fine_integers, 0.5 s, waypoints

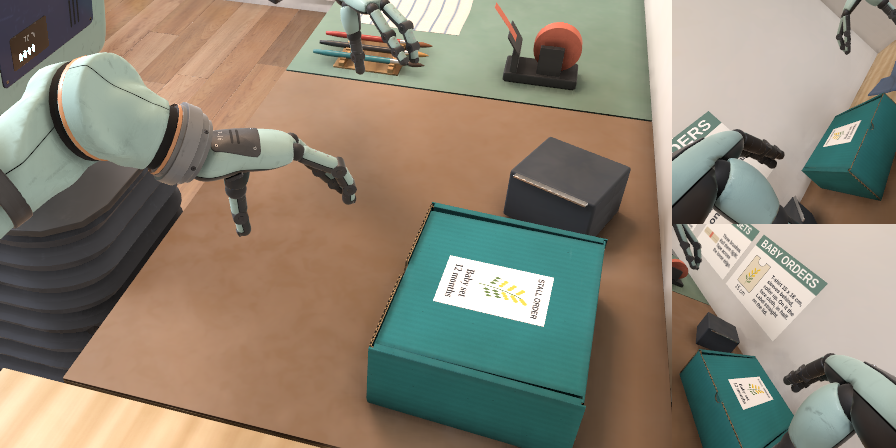R 467 -188 223, 27 22 -94, 85 40 34, 81, tips 13 -10 103, 17 88 105, 3 90 105. L 467 150 202, 41 -28 -87, -71 50 -50, 81, tips 13 10 103, 18 -89 104, 3 -90 106. Base. Camera 657 -693 642, -22 74 -63, 96 28 0
46651,-18781,22256,15797,25303,5116,8060,1279,-1036,10309,1740,8789,10464,328,8979,10525,46697,15031,20206,-13023,25080,-6662,8060,1262,1019,10332,1824,-8927,10419,317,-8987,10554,0,0,0

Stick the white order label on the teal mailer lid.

done
